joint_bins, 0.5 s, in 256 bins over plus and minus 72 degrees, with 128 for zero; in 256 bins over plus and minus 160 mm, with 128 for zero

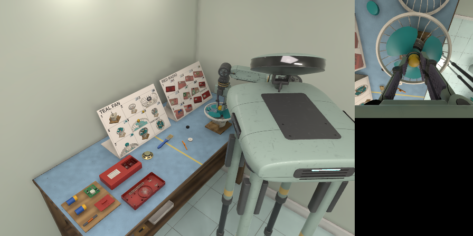R joints 47 110 -79 114 -68 91 104, 642 104 161, 0 0 -100, -57 -82 0, 28. Torso joints 619. Base. Camera -704 413 1043, 81 -2 -58, -3 -100 0

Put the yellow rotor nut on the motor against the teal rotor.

129 133 125 129 131 122 214 39 128 128 128 128
